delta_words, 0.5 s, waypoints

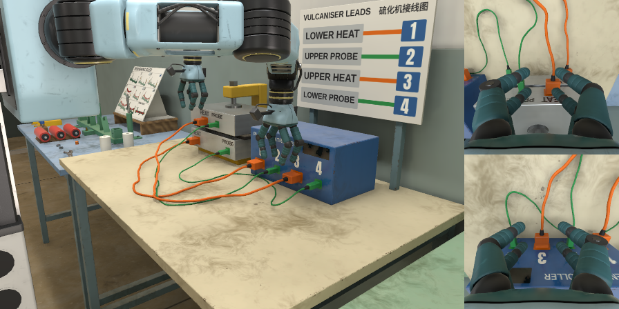R 113 261 911, -3 100 -2, -59 0 80, 48, tips 19 -32 131, 19 32 131, -19 33 131, -19 -32 131. L -137 179 1259, -5 100 -1, -58 -2 82, 36, tips 19 27 130, 19 -25 130, -19 -25 130, -19 25 130. Base. Camera 375, 0 27 96, 100 1 0

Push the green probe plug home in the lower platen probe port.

R right 1 open 1t500500500i500500500m500501500r500500500 L right 62 down 12 near 81 tipaway 3 tipright 1 close 8t500496500i500504500m500504500r500496500 B500500500
